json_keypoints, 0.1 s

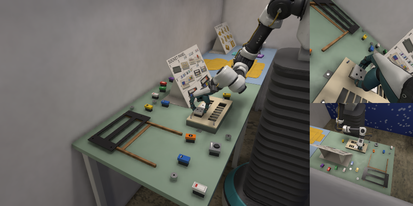R 252 -423 69, -2 0 -100, 1 -100 0, 39, tips 15 19 124, 23 73 125, 6 74 125, -10 43 56, -22 41 51. Base. Camera 1095 -118 599, -72 -49 -48, -55 84 -4
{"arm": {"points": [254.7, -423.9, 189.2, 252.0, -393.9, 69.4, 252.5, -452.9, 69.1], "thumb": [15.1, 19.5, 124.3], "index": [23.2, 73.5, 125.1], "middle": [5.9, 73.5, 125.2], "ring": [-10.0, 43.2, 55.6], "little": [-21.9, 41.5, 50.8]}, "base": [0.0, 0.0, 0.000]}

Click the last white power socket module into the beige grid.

{"arm": {"points": [254.8, -424.1, 183.9, 252.2, -401.4, 64.0, 252.5, -446.0, 63.8], "thumb": [17.4, 49.8, 116.1], "index": [21.8, 57.7, 121.5], "middle": [5.3, 59.0, 119.9], "ring": [-10.1, 43.5, 55.5], "little": [-21.2, 41.6, 51.5]}}
